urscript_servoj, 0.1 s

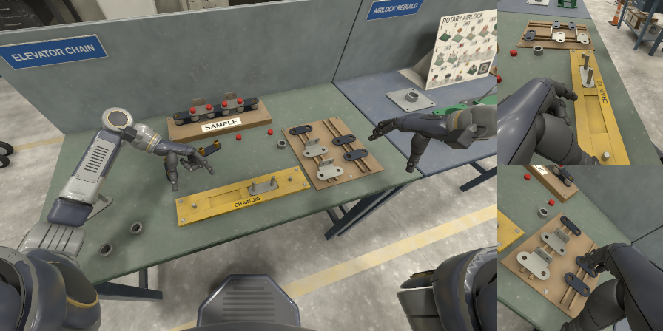R joints 85 68 -60 104 83 -87 -15, 431 -369 1042, 0 0 -100, 90 43 0, 96, tips 15 -12 123, 21 106 124, 4 106 125, -13 107 122, -28 104 102. L joints 54 51 -64 79 101 -98 -24, 408 159 945, -59 -33 -74, -49 87 0, 69, tips 16 10 124, 15 -103 124, 6 -44 74, -10 -40 66, -21 -39 59. Torso joints 585. Base. Head 0 54. Camera 106 -1 1436, 58 0 -81, 0 -100 0
servoj([1.4790, 1.1871, -1.0497, 1.8143, 1.4478, -1.5125, -0.2553]) # right
rq_move(0) # right
set_thumb([0.015, -0.012, 0.123]) # right
set_index([0.021, 0.106, 0.124]) # right
set_middle([0.004, 0.106, 0.125]) # right
set_ring([-0.013, 0.107, 0.122]) # right
set_little([-0.028, 0.104, 0.102]) # right
servoj([0.9340, 0.8906, -1.1184, 1.3838, 1.7572, -1.7164, -0.4205]) # left
rq_move(73) # left
set_thumb([0.016, 0.010, 0.124]) # left
set_index([0.015, -0.103, 0.124]) # left
set_middle([0.006, -0.044, 0.074]) # left
set_ring([-0.010, -0.040, 0.066]) # left
set_little([-0.021, -0.039, 0.059]) # left
set_torso([0.585])
set_base([0.000, 0.000, 0.0000])
set_head([-0.0003, 0.9484])

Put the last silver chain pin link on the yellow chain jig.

servoj([1.4792, 1.1860, -1.0511, 1.8146, 1.4460, -1.5114, -0.2559]) # right
servoj([1.0333, 0.9112, -1.0999, 1.3301, 1.7698, -1.7919, -0.4913]) # left
rq_move(72) # left
set_thumb([0.016, 0.011, 0.123]) # left
set_index([0.016, -0.104, 0.124]) # left
